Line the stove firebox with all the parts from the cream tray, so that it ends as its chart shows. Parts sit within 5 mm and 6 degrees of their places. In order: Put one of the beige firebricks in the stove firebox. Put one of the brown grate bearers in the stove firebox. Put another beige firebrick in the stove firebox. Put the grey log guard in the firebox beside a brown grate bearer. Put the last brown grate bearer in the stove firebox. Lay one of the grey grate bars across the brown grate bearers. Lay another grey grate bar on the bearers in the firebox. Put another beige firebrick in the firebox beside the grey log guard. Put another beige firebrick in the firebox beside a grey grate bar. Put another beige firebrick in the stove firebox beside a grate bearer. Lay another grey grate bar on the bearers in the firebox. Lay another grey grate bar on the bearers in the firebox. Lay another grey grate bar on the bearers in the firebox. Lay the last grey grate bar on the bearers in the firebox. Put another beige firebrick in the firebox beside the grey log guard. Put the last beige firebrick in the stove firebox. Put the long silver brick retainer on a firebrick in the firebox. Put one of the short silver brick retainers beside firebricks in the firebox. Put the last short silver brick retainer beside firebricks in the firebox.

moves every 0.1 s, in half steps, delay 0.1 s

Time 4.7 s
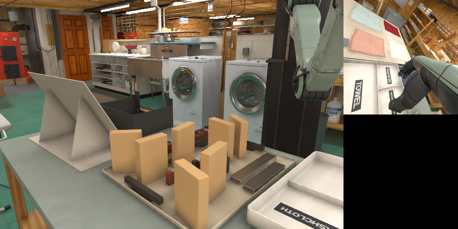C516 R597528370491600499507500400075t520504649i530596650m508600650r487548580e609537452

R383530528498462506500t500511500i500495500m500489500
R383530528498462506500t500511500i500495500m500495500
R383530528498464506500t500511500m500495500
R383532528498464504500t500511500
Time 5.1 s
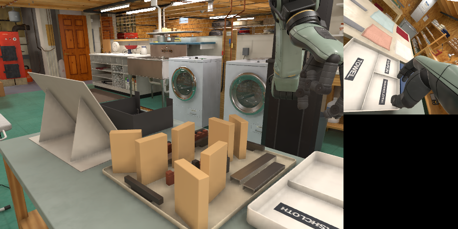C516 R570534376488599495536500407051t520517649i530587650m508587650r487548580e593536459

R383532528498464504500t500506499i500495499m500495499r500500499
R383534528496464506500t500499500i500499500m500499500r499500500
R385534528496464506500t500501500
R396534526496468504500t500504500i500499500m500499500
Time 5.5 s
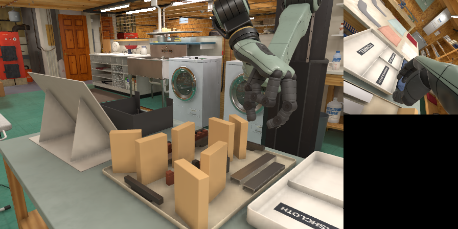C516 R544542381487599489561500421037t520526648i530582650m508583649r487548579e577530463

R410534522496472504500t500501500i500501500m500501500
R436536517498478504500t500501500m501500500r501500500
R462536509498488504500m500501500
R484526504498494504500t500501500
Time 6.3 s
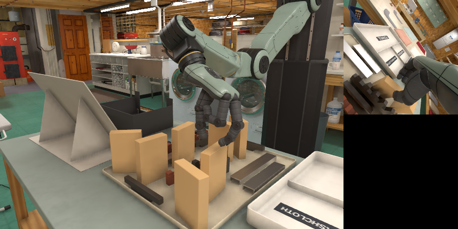C516 R522553387488598483579499438037t520528649i530584650m508584650r487548580e564520465

R510536498
R506544500
R502538500
R500522500
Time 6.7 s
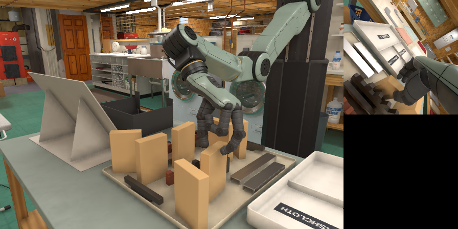C516 R523560387487598483579500438037t520528649i530584650m508584650r487548580e566523466

R500506500
hold
hold
Rt500503500i500497500m500497500
R498498498t500505500i500495500m500495500
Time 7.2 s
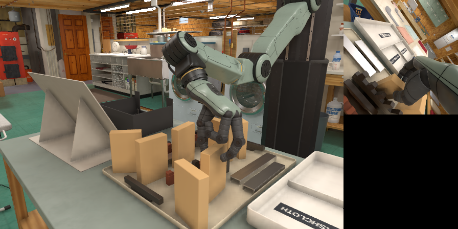C516 R523563387487598483579500438037t520528649i530584650m508584650r487548580e566524466

hold
R500500500t499504500i500495500m500495500
Rt499504500i500495500m500495500
Ri500495500m500495500
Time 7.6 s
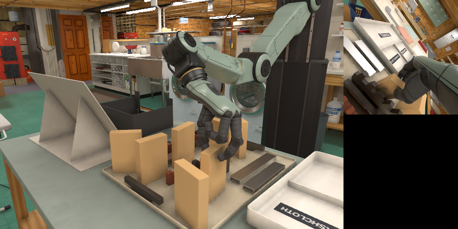C516 R523563386487598483579499438026t520533649i530578650m508578650r487548580e566523466

Rt500499500i500495500m500495500
Rt500501500i500499500m500499500
Rt501513497i499495498m500495498r500500498
Rt503527491i499490496m500491495r500500496
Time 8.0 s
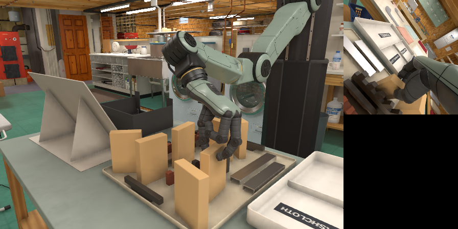C516 R523563386487598483579499438023t519533649i530575650m508575650r487548580e566523466

Rt504534487i498485494m499486493
Rt504532488r500500496
R500496500i498484495m499485494r500500497
R500494500r500500497
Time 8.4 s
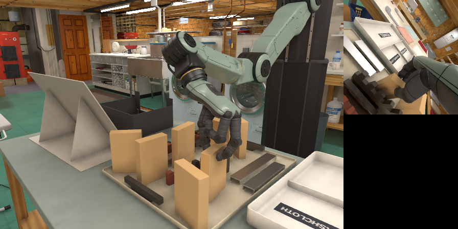C516 R523563386487598483579499438019t519537648i531575650m508575649r487548575e566523466

R500486500r500500497
R500476500
R500464500t503531488i497484494m499485493r500501497
R502456502
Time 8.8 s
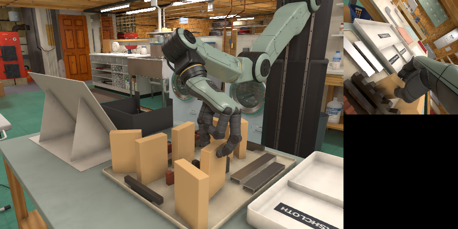C516 R523560386487598483579499438019t520537648i531574650m509575650r487549571e566523466

R502468502
Rr499501498
R500496500
hold
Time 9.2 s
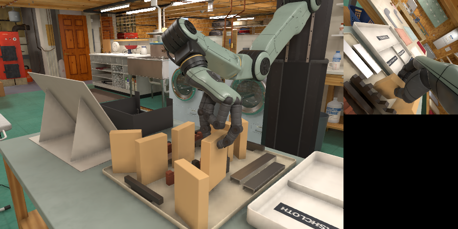C516 R523555386487598483579499438019t520537648i531574650m509575650r486550569e565522465

Rr500502499
hold
hold
R500494502
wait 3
R504468500500506500500
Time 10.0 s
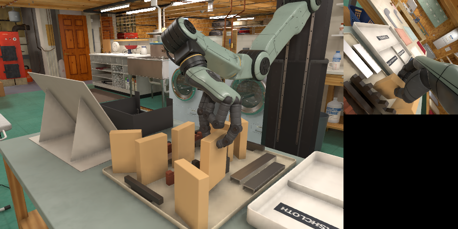C516 R523555387487598483579499438019t520537648i531574650m509575650r486552567e565521465

R506436502498512500500
R504414512498518500500
R494408526498526498500
R473414552498534498500
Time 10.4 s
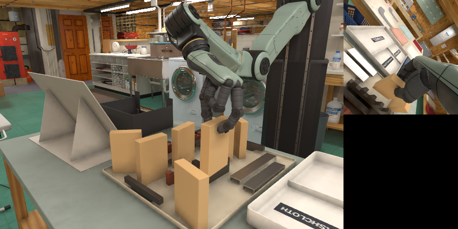C516 R523544387486598483573499432019t520537648i531574650m509575650r486552567e565522465

R453432577498536500500
R438452595500536500500
R430464603500538500500
R426476607500538500500
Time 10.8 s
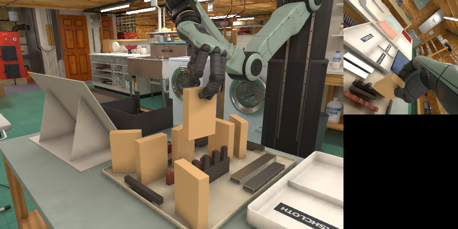C516 R513529403482597486552498415019t520537648i531574650m509575650r486552567e560523473

R426484609502536500500
R428492609502534500500
R430500611502534500500
R434504613502534500500
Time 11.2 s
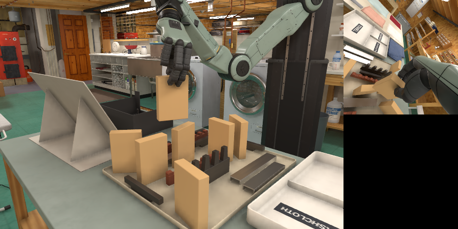C516 R496525427479597492526497403019t520537648i531574650m509575650r486552567e555525487

R434504613502534500500
R434502611502534502500
R432504611502534502500
R432506613500534500500
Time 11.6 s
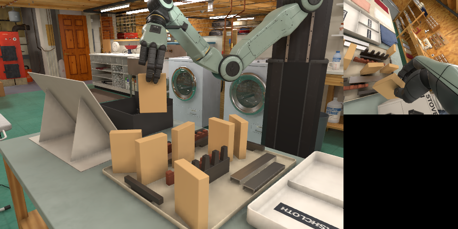C516 R481527452478598498500498400019t520537648i531574650m509575650r486552567e551527500

R434506613500532500500
R434508613502532502500
R432508609502534502500
R432510609502534502500
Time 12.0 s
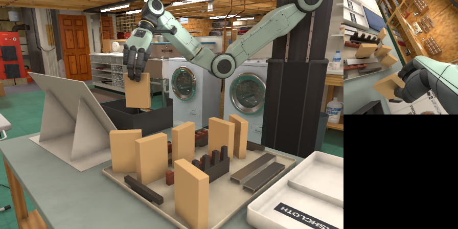C516 R465530477479598503474498403019t520537648i531574650m509575650r486552567e548525512

R432512609502534502500
R432514607502534502500
R432516603502532502500
R430518591500528502500
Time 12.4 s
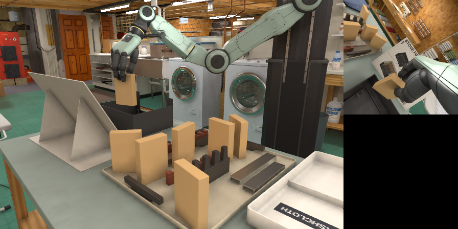C516 R449533502481598509450499414019t520537648i531574650m509575650r486552567e545521523

R431524577500526502500
R433528563502524502500
R439532549502520504500
R455538531500514504500
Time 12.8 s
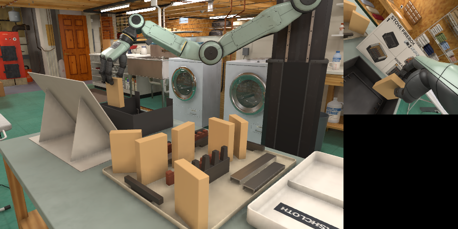C516 R434540521485598513433499426019t520537648i531574650m509575650r486552567e540512530

R474538518500510504500
R488522506
hold
hold
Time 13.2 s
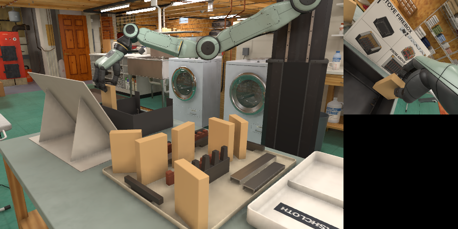C516 R426548526485598514427498432019t520537648i531574650m509575650r486552567e538508532

hold
hold
Rm498484492
hold
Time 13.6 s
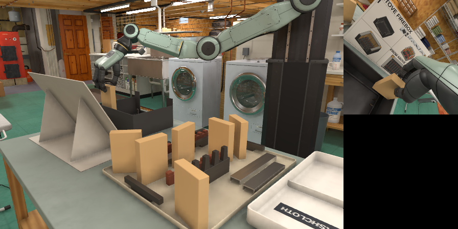C516 R426548526484598514427498431019t520537648i531574650m509575650r486552567e538509531

R502494498
hold
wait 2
R500496494500498500500
R498498490500498498500
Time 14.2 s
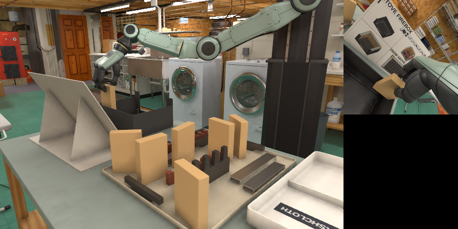C516 R426548525484598514427498431019t520536648i531574650m508574649r486552567e538509531

R494504492498498500500
R492510498
R492522504498500504500
R494530508496500504500
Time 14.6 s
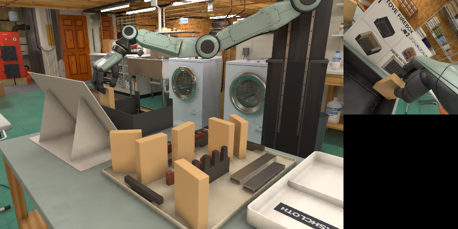C516 R424551524484598513428497430019t520536648i531574650m508574649r486552567e537507531

R498536506
R500532502500500502500
R500526498502500500500
R500516498
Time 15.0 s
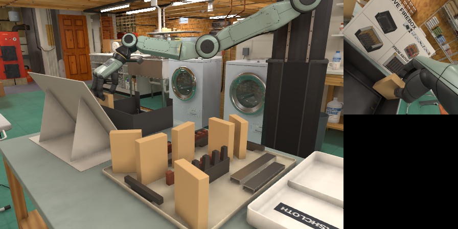C516 R424558525483598511428495430019t520536648i531574650m508574649r486552567e537507532

R498508498504500498500
R500508498
R500502498
hold
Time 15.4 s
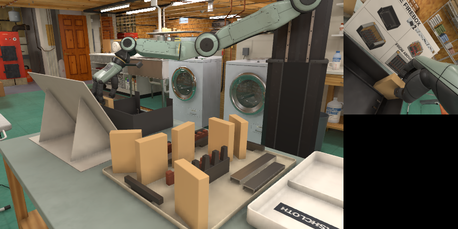C516 R423562525484598513428498430019t520536648i531574650m508574649r486552567e536505531

hold
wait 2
R500498500t501516496i499492498m500492497
R500496500t499500500i500499500m500499500
Rt500499500i500501500m500501500
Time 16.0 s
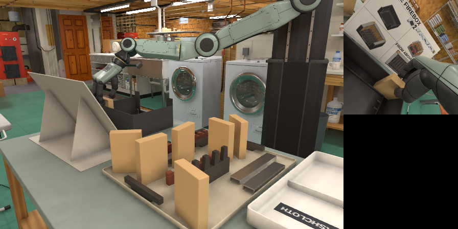C516 R423563524484598513428498430019t520536648i531574650m508574649r486552567e536505531

R502494500
R502492500t500500499i500501499m500501499
R502488500500500498500i500501500m500501500
R500478500t500496500i500505500m500505500r500500501
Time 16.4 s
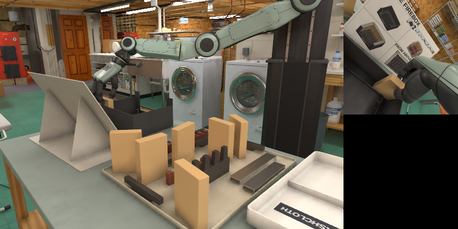C516 R423562524484598513428498430023t520534649i531576650m508576650r486552567e536505531

R500472500t500494500i500508500m500508500r500498505
R502482500t500495501i500506500m500506500r500499506
Rt500498500r500499506
Rr500499506
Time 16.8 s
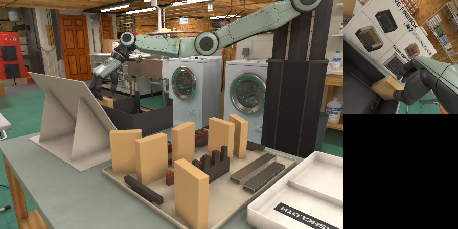C516 R423557525484598513428498430035t520529648i531583650m508583650r486551572e536504531

Ri500499500r500498505
Rr500498504
Rr500499503
R500496500
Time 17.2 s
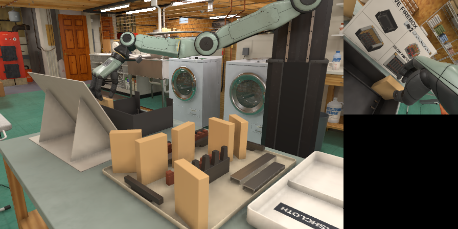C516 R423557525485598513428498430035t520529648i531583650m508584650r486549578e536504531

R500486500e502488498
R500470498e502474498
R502458498e502466498
R502452500e500462500
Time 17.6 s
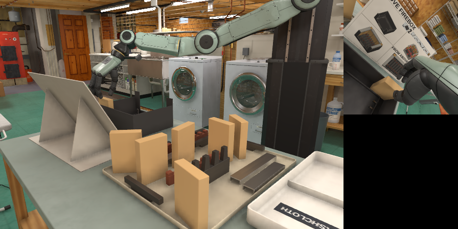C516 R423554524485598513428498430035t520529648i531583650m508584650r486548580e536501531

R500456500e500462500
R500464500e500464500
R500466500e502464500
R500464500e500464500
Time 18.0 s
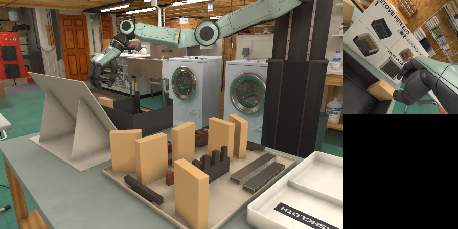C516 R423544524485598513428498430035t520529648i531583650m508584650r486548580e536493531

R500464500e500466500
R502468500e502468500
R500466500e502466500
R500468500e500466500
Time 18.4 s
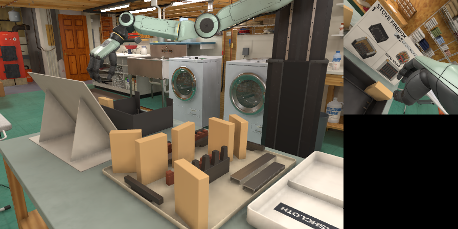C516 R423536524485598513428498430035t520529648i531583650m508584650r486548580e536485531

R500468500e500466500
R500468500e502466500
R500474500e502468500
Re502480498
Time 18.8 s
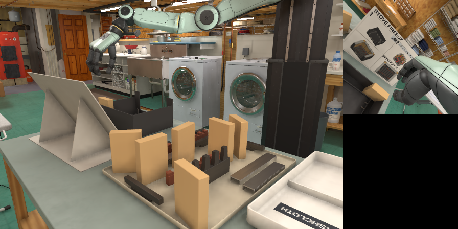C516 R423529524485598513428498430035t520529648i531583650m508584650r486548580e536478531

hold
hold
hold
hold
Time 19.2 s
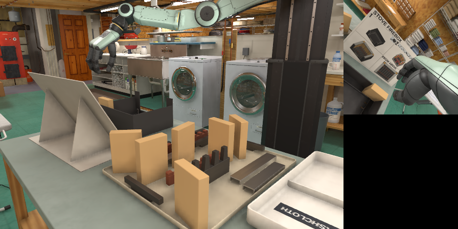C516 R423528524485598513428498430035t520529648i531583650m508584650r486548580e536475531

R520506486500490500500
R543518469498480498500
R563530453498470496500
R579538441498460496500
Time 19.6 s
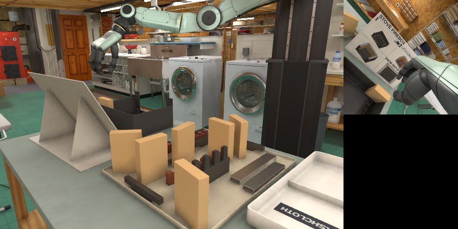C516 R428530521484598512434498425035t520529648i531583650m508584650r486548580e538481530

R589544432496454494500
R591544430496452492500
R591542430498452492500
R591544430498452492500
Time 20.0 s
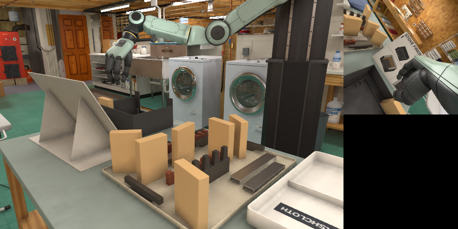C516 R446538507484599505461499408035t520529648i531583650m508584650r486548580e547495527

R591544428498452492500
R591544430498452490500
R593546428500452490500
R593546430500452492500
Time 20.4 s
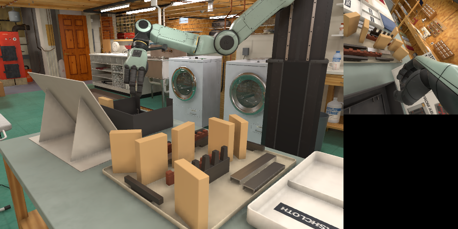C516 R467548492488599500497499400035t520529648i531583650m508584650r486548580e554504521

R595544428500452492500
R593544426502452490500
R591548426502452492500
R589552428502454492500
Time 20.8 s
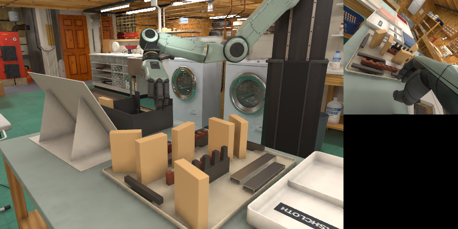C516 R488558476494600498532500405035t520529648i531583650m508584650r486548580e561510513

R583554433502456492500
R575552443502462494500
R553546461502474496500
R528540478502486498500
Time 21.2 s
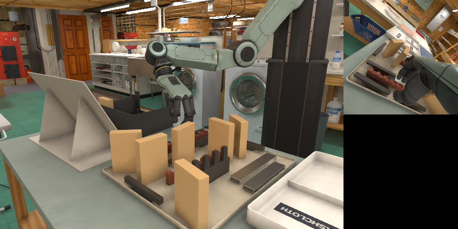C516 R507570462498600499562500421035t520529648i531583650m508584650r486548580e567514504

R510524492500494498500
hold
hold
hold
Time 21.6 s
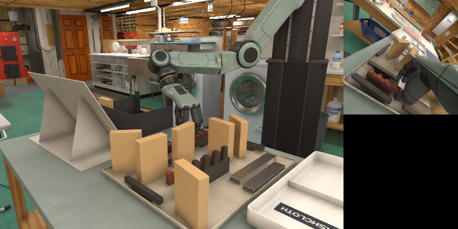C516 R510575459500600500567500426035t520529648i531583650m508584650r486548580e568515502

R502506500t500501500i500498500m500499500
R502512502t500504500i500495500m500495500
R502514502t500507500i500495500
R502516502t500503500i500495500m500495500
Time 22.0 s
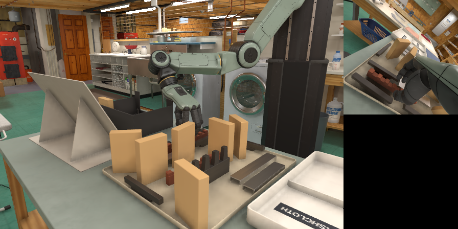C516 R511577459500600500567500425032t520530648i531581650m508582650r486548580e568515502

R502520500t500503500i500495500m500495500
R502522500t500503500m500495500
R500520500
R500518500t500503500
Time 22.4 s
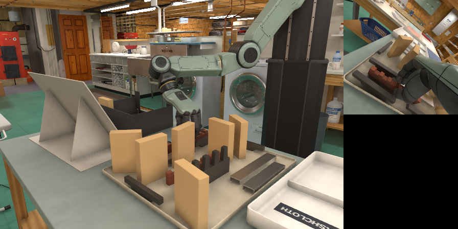C516 R511581459500600500567500425021t520535648i531575650m508575650r486548580e568515502

R500510500t500503499i499497499m500498499r500500499
Rt500509497i499495498m500496498r500500496
Rt501512497i499494498m500494498
Rt501509498i499494499m500495499r500500496
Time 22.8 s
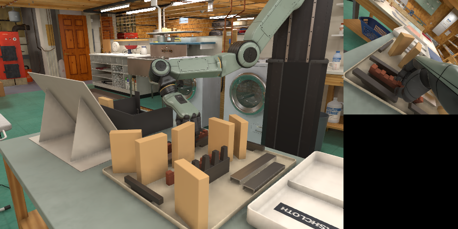C516 R511583459500600499567500425013t520540647i530572649m508572649r486548579e568514502

Rt501511497i499493498m500495498r500500497
R500500500t502515495i499491497m500493497r500500497
R498502500t502519493i499489496m500491496r500501497
Rt503523491i498488496m499489495r500501497
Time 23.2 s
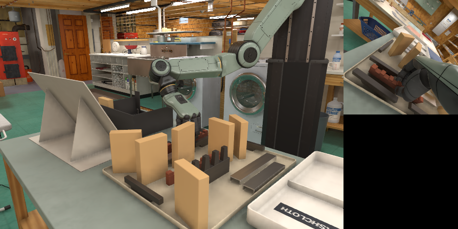C516 R511583459500600499566500425009t520542647i530570649m508571648r486549574e568514502

Rt503525490i498487495m499488495r500501497
Rr500501497
Rt503526489i498485494m499486494r500501497
hold
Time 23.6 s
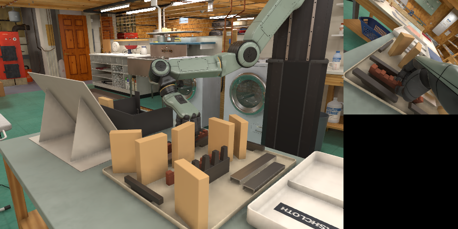C516 R511583459500600499567500425008t520543647i531570649m508570649r486550570e568514502

Rr500501498
hold
R500500500
R500498500
R500496500t502524491i497486495m500488495r500501500
